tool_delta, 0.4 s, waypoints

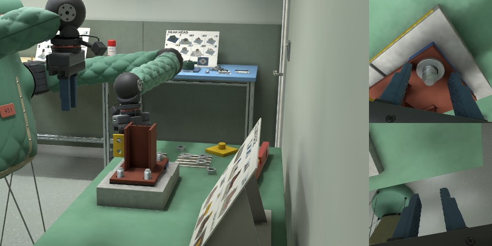R -262 266 1222, 0 100 0, -15 0 -99, 28. L -149 509 1638, 11 98 -17, 86 0 51, 52. Camera 602, 0 24 97, 100 -2 0

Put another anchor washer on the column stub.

R500500500 L492517464500500500500
